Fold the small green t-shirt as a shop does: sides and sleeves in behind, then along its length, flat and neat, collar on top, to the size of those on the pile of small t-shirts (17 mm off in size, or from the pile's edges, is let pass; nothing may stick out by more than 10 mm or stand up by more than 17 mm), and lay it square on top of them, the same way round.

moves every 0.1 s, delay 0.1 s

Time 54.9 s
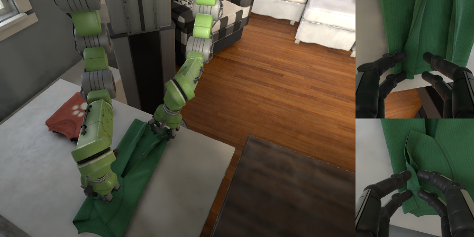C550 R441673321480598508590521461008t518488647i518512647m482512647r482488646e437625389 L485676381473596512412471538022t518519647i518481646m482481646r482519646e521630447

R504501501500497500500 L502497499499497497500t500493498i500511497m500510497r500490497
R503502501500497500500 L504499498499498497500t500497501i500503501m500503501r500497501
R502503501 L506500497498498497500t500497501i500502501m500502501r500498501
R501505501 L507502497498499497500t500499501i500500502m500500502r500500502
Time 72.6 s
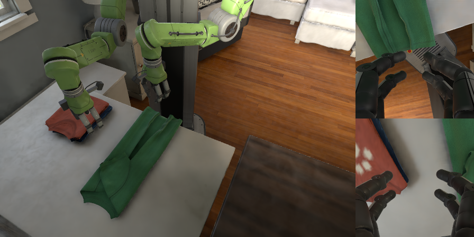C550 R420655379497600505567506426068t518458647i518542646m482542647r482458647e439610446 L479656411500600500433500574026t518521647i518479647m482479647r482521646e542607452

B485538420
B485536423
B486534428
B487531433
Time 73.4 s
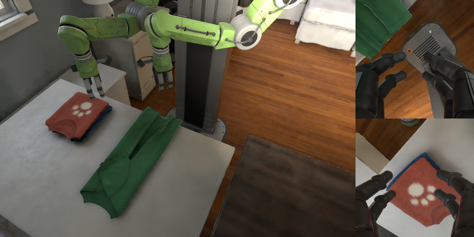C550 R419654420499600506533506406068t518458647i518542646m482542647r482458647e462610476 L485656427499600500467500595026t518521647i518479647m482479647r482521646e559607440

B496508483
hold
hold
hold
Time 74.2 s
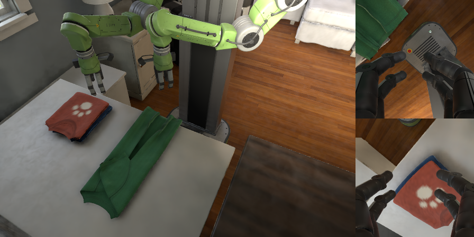C550 R419655424499600506529506404068t518458647i518542646m482542647r482458647e466610479 L486656428500600500471500596026t518521647i518479647m482479647r482521646e561607437

R506499501499494501500 L505500499500494501500
R507500501499492501500 L506499499500492501500
R508500501499491501500 L507499499500491501500
R508499502499490500500 L508500499500491501500
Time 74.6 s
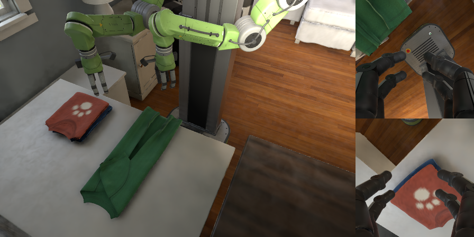C550 R421655424498600505537506407071t518457647i518543646m482543647r482457647e468610480 L487656428498600500463499593026t518521647i518479647m482479647r482521646e563607438

R509499502499490500500 L507500499500490501500t500502500i500499500m500499500r500502500
R509499501499489501500 L507500499500490501500
R510500501499489501500 L508500498500489501500
R510500501499488501500 L508500498500488501500i500499500m500499500
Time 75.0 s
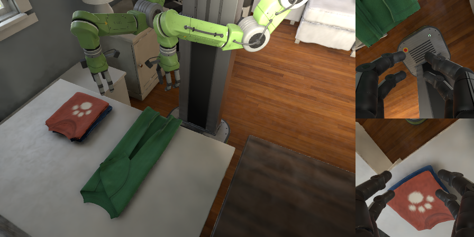C550 R425655425496600503551505414071t518456647i518544646m482544647r482457647e470610483 L490656427497600500450498586029t518523647i518478647m482478647r482522646e567608438

R510500502499488501500 L507500497500488501500
R510500501499487501500 L508500497501488502500
R511500501499486501500 L508500497501487502500t500502500i500498500m500498500r500502500
R512500501499486501500 L508500498500486501500
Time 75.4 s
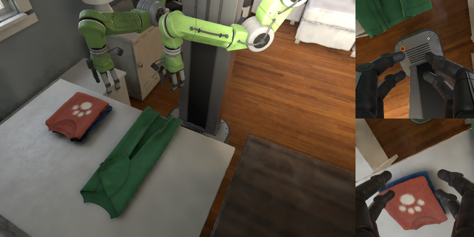C550 R429655425494600501566505425071t518456647i518544646m482544647r482457647e472611487 L493656426494600500435496576030t518523647i518477647m482477647r482523646e571608439

R512500501499486500500 L508500497500486501500
R512500501499485500500 L507500496500486502500
R512500501498484501500 L507500496500485502500
R512500501498484501500 L507500496500485502500
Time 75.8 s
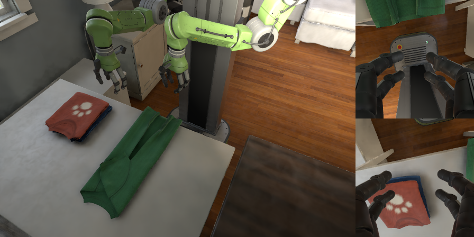C550 R434655425493600498581504441071t518456647i518544646m482544647r482457647e474610491 L496656424492600499421494561033t518525647i518476647m482476647r482525646e575609441

R512500501498484501500 L507500496500484502500t500502500i500497500m500497500r500502500
R513500501499484501500 L507500496500484501500
R513500500499483501500 L506500495500484501500t500502500r500502500
R513500500498483501500 L505500494501483502500
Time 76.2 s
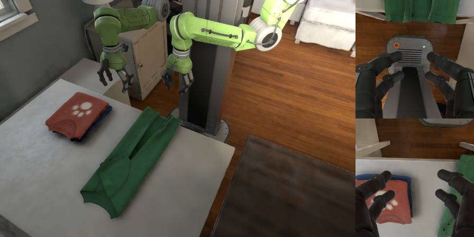C550 R439655425492600494592505462071t518456647i518544646m482544647r482457647e476610496 L499656422490599497409492541037t518526647i518473647m482473647r482526647e578609442

R513500500498483501500 L505500494501483502500
R513500501498482501500 L505500495500483502500
R513500500498482501500 L505500495500483502500t500503500i500498500m500498500r500503500
R514501500499482501500 L504501494500483502500
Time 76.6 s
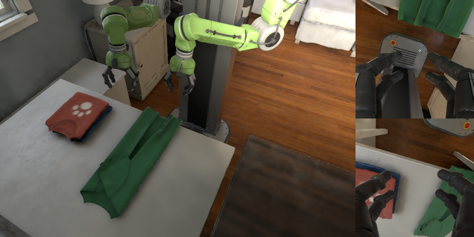C550 R444655425493599490599506487071t518456647i518544646m482544647r482457647e478610500 L501656420488599495402489517038t518527647i518473647m482473647r482527647e581610444

R513501500499482501500 L503500494500483502500i500498500m500498500
R513501500498482501500 L503500494500483502500
R513500500498483501500 L503500493500483502500
R513500500498483501500 L502501494500483502500
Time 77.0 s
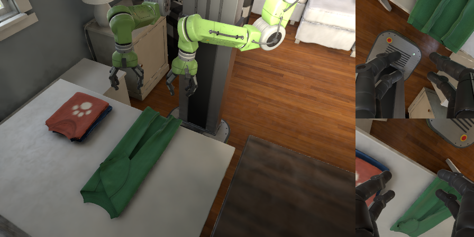C550 R450655425494599486599508513071t518456647i518544646m482544647r482457647e478609505 L502656417486599492401485492043t518530647i518471647m482471647r482530647e582611445

R513500500498482501500 L501500494500483502500t500502500i500497500m500497500r500502500
R512501500498482501500e499505506 L501500494500483502500t500503500r500503500e500500500
R512501500498483501500 L501500493500483502500
R513501499497484503500 L501501493500484503500
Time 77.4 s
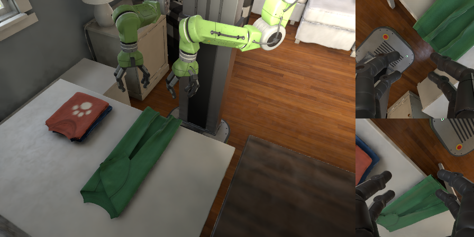C550 R455656425497598482592510538071t518456647i518544646m482544647r482457647e477609508 L503657414485598489407483467047t518532647i518469647m482469647r482531647e583611446

R513501499496485505500 L500500493499484504500t500502500i500498500m500498500r500502500
R514502498494486506500 L500502494498486506500t500503500i500496500m500496500r500503500
R515503496493487507500 L499503493497487508500t500502500i500497500m500497500
R515506495493488507500 L498505493497488509500t500503500i500496500m500496500r500504500
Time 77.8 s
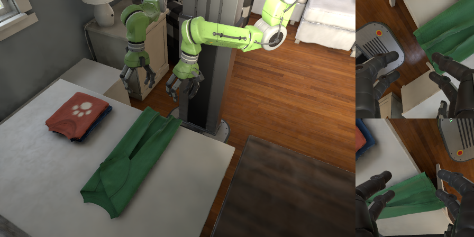C550 R461656424494597475581520556071t518456647i518544646m482544647r482457647e475610514 L503657411481597484418476448052t518534647i518466647m482466647r482534647e585612447

R514507494493488507500 L497505492496489510500
R514508493493488507500 L497507491496489509500t500502500
R513509492493488507500 L497508491496489509500t500502500i500498500m500498500r500502500
R511509492493489506500 L497509492496489509500t500504500i500496500m500496500r500504500
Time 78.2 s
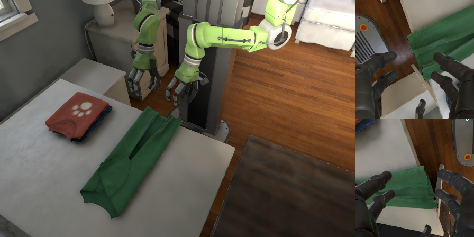C550 R467659421489593464567534566071t518456647i518544646m482544647r482457647e469610519 L502660407472593475432463437057t518537647i518463647m482463647r482537647e590612449

R510510493493489506500 L497510493497490508500
R509511494493490506500 L497511493497490508500
R507511495494490506500 L497511494497490507500t500502500i500498500m500498500r500502500
R505511495495491505500 L498511495497491507500t500504500i500496500m500496500r500504500
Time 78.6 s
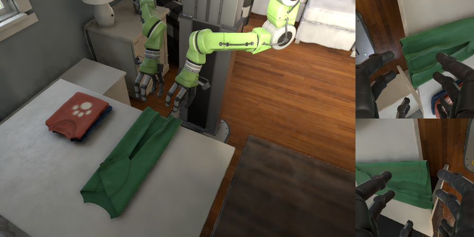C550 R471664418487587453552546571071t518456647i518544646m482544647r482457647e463610522 L500664404466588466447452430064t518540647i518460647m482460647r482540647e594613449

R504512496495491505500 L498511496497492507500
R503512497494492505500 L499512497496493506500
R501513498494493505500 L499513498496494506500
R501516499494496504500 L500517499495496505500
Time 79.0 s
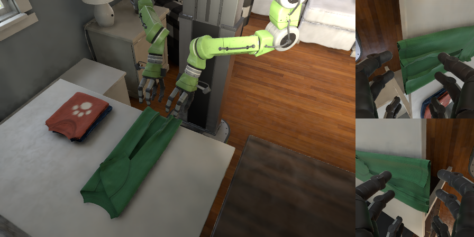C550 R472668416486582445539555573071t518456647i518544646m482544647r482457647e459610523 L499669402463583458460445427071t518544647i518457647m482457647r482543647e597613447

R500520499494499503500 L500520499495499504500
R500523499494500502500 L499522499495500503500
R499522500495500502500 L499521499495500502500
R499514500 L500514500
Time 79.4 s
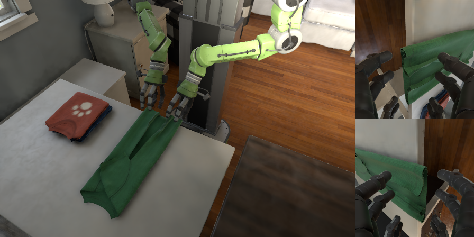C550 R472677415484577438535563569071t518456647i518544646m482544647r482457647e456611524 L499677401459577451465437430071t518544647i518456647m482456647r482544647e599613443

R500505500
hold
hold
R499503498 L500502498
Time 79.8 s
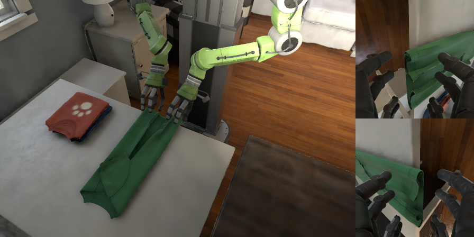C550 R472679415484576437535564568071t518456647i518544646m482544647r482457647e455612523 L499679401459576450465436431071t518544647i518456647m482456647r482544647e599614442

R498506495500500501500 L499505495499500501500
R496506492 L496506492
R495504490 L495504490500500500500
R494502489 L494502488
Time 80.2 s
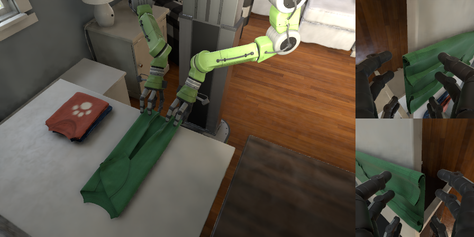C550 R471681412483576437534564568071t518456647i518544646m482544647r482457647e457613522 L498681399458575449466435432071t518544647i518456647m482456647r482544647e597614443

R494500488 L494500488
R494499489 L494499489
R495499491t500503500i500497500m500497500r500503500 L495499491t500497500i500503500m500503500r500497500
R498500496i500495500m500495500r500505500 L498500496i500504500m500504500r500496500
